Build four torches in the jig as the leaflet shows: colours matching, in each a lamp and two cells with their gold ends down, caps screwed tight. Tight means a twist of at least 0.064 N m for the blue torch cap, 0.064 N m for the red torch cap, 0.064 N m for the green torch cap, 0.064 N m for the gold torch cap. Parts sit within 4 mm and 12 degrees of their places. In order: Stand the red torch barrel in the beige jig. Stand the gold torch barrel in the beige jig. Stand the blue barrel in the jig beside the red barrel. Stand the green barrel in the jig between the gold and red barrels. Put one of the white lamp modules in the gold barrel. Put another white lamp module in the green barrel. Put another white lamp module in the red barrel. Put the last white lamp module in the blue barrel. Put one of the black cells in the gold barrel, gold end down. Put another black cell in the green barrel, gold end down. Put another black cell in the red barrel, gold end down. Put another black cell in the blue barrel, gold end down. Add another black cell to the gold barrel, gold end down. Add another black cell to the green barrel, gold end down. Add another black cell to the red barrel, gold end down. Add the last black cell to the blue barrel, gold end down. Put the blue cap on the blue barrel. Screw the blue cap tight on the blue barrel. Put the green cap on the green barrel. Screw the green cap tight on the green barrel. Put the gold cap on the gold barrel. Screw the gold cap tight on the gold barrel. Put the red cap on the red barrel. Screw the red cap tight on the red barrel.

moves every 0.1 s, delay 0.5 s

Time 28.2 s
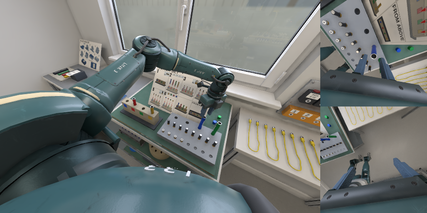C545 R624525250500600501579500439110e607489179 L564606346500600500593500536036e492530341 E538544

L500510500
hold
hold
L499500500500500500476
hold
hold
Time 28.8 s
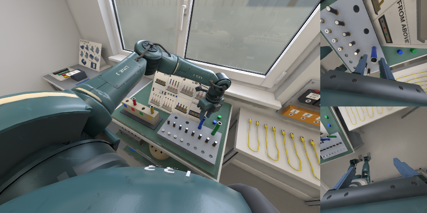C545 R624525250500600501579500439110e607489179 L563613346500600499592500538036e492534341 E538544

hold
hold
hold
L500500500500500500492
hold
